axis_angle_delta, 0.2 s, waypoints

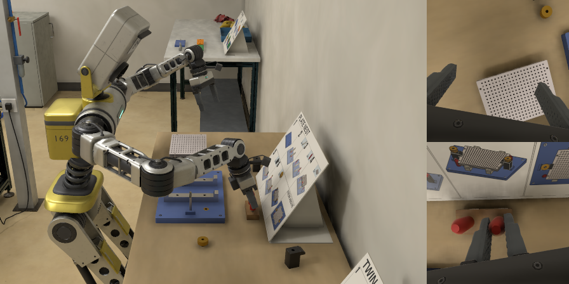R 552 -207 54, 34 6 -94, 19 -98 0, 18. L 415 318 203, 30 -16 -94, -48 -88 0, 110. Base. Camera 393 -1592 869, 2 92 -40, 100 -2 1

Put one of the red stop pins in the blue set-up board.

right position: -1.8 0.1 2.0; rotation: -0.83 0.55 0.06 0.1; gripper: 0.1
left position: 0.0 0.0 0.0
base: 0.0 0.0 0.0
